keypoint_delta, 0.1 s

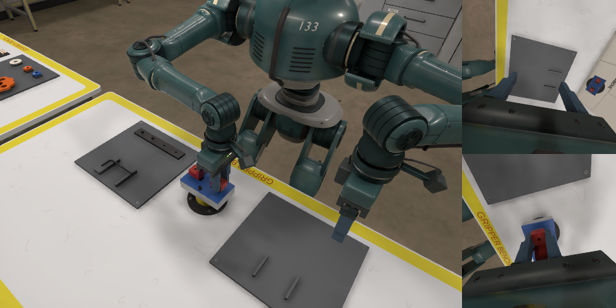R -11 562 500, 0 100 0, -60 0 -80, 24. L 225 456 328, 0 100 -1, -59 -1 -81, 85. Base. Camera 1459, 2 68 73, 100 -3 0

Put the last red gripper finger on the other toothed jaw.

R498503500485500479514500518 L500500499
